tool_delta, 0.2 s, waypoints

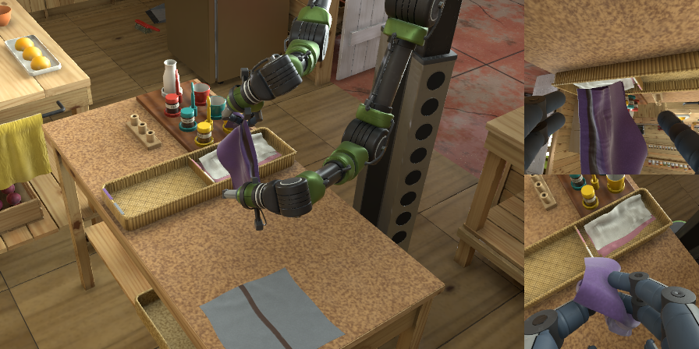R -23 863 1329, -9 85 52, 99 0 17, 0, tips 0 -6 141, 12 5 143, -12 6 144. L -1 1010 1224, -15 58 80, -99 -3 -16, 90, tips 0 54 146, 12 -52 147, -12 -53 147. Base. Camera 1183, 2 61 79, 100 -3 0

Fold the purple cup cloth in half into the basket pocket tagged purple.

R500500500t500511495i500491496m500490496 L500500500500500500501t500500500i500500500m500500500 B500500500
